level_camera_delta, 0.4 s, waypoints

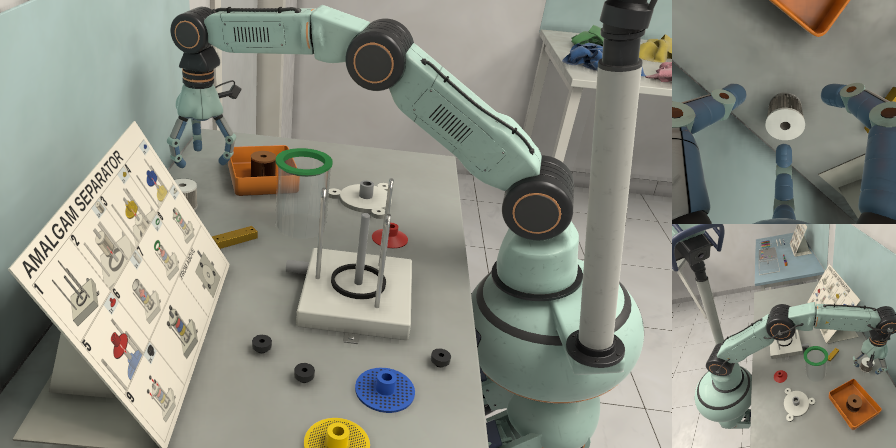R -232 582 1236, 0 100 0, 30 0 -95, 76, tips 0 -46 146, 40 23 146, -40 23 146. Base. Camera 685, 4 51 86, 100 -7 0

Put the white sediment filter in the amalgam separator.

R464506467500499500501t500500500i500500500m500500500
